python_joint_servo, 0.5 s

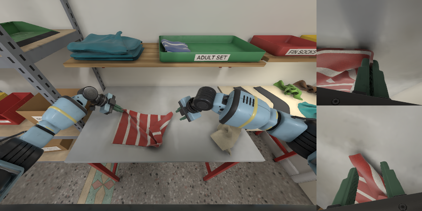R joints 96 38 -78 102 62 -68 -56, 573 -121 840, 35 27 -90, -79 -43 -44, 38. L joints 80 36 -48 68 82 -70 -78, 648 237 795, 23 -53 -82, 97 1 26, 3. Torso joints 393. Base. Head 0 46. Camera 200 0 1298, 70 0 -72, 0 -100 0
right.servo_j([1.682, 0.666, -1.366, 1.776, 1.082, -1.179, -0.975])
right.gripper.move(0.038)
left.servo_j([1.398, 0.622, -0.841, 1.180, 1.440, -1.215, -1.362])
left.gripper.move(0.003)
torso.move(0.393)
base.move(0.000, 0.000, 0.000)
head.move(0.002, 0.799)

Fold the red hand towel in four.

right.servo_j([1.723, 0.647, -1.421, 1.712, 1.132, -1.130, -1.339])
left.servo_j([1.396, 0.619, -0.842, 1.173, 1.441, -1.215, -1.366])
left.gripper.move(0.002)
torso.move(0.395)
